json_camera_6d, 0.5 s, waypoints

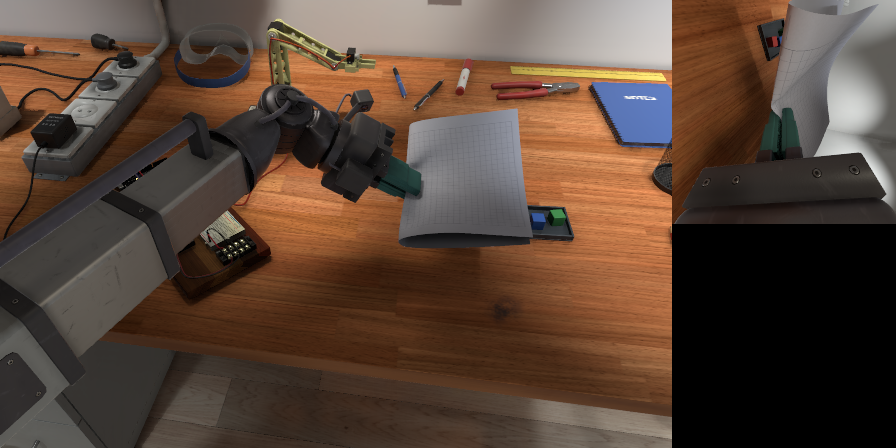R 95 -52 664, 89 42 21, 44 -59 -68, 2. Camera 1290, -2 -72 -70
{"arm": {"position": [0.095, -0.052, 0.664], "rotation": [0.160, -0.688, 0.708, 0.436, -0.594, -0.676], "gripper": 0.002}}

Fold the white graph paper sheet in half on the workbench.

{"arm": {"position": [0.135, -0.094, 0.613], "rotation": [0.151, -0.561, 0.814, 0.109, -0.809, -0.578], "gripper": 0.005}}
